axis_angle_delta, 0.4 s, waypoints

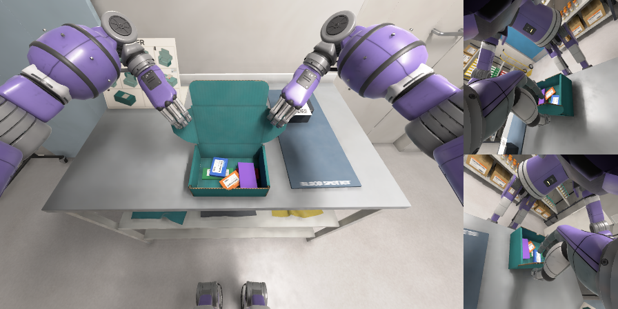R 511 -146 1013, 10 29 -95, -84 53 7, 36, tips 15 21 124, 21 73 125, 4 72 125, -12 74 121. L 506 159 1013, 10 -29 -95, 85 53 -7, 37, tips 15 -21 124, 21 -73 125, 4 -73 125, -12 -73 122. Base. Head 0 54. Camera 139 0 1351, 58 0 -81, 0 -100 0

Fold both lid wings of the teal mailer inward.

right position: 0.0 0.0 0.0; gripper: 2.4; thumb: 0.0 0.6 0.0; index: 0.0 -0.7 0.0; middle: 0.0 -0.8 0.0; ring: 0.0 -0.8 0.0
left position: 0.0 0.0 0.0; gripper: 2.5; thumb: 0.0 -0.6 0.0; index: 0.0 0.8 0.0; middle: 0.0 0.7 0.0; ring: 0.0 0.8 0.0
base: 0.0 0.0 0.0
head: 0.1 0.0
